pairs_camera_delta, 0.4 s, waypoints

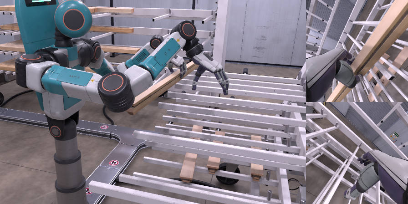R 207 -49 1091, -1 93 36, 95 12 -28, 93, tips 15 -10 122, 21 103 119, 4 105 123, -13 105 119, -28 101 98. L 139 -148 1684, 16 79 59, -90 -13 41, 25, tips 14 -29 122, 22 -68 122, 4 -68 123, -12 -68 120, -27 -72 108. Camera 1008, 1 -93 -36

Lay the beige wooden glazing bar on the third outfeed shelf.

R: position x=-1 y=+0 z=-1 | L: position x=+43 y=+34 z=-2 rotation rx=+0.1 ry=+0.2 rz=-0.5 grip=-15 thumb thumb_x=+2 thumb_y=-41 thumb_z=-23 index index_x=-1 index_y=+20 index_z=-6 middle middle_x=+1 middle_y=+15 middle_z=-6 ring ring_x=+0 ring_y=+8 ring_z=-2 little little_x=+0 little_y=+0 little_z=+0
